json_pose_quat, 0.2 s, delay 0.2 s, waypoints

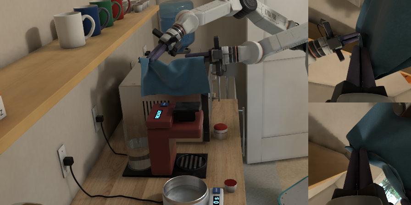R 975 -270 417, 89 11 -45, -43 -19 -88, 8. L 874 -160 413, 71 -71 -5, 54 58 -61, 8. Camera 1713 889 793, -49 -78 -38, -82 56 -10
{"right": {"position": [0.975, -0.270, 0.417], "rotation": [0.368, -0.676, 0.518, -0.373], "gripper": 0.008}, "left": {"position": [0.874, -0.160, 0.413], "rotation": [0.516, 0.045, 0.724, -0.456], "gripper": 0.008}}

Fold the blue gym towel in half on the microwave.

{"right": {"position": [0.974, -0.269, 0.417], "rotation": [0.365, -0.679, 0.519, -0.370], "gripper": 0.005}, "left": {"position": [0.874, -0.158, 0.414], "gripper": 0.004}}
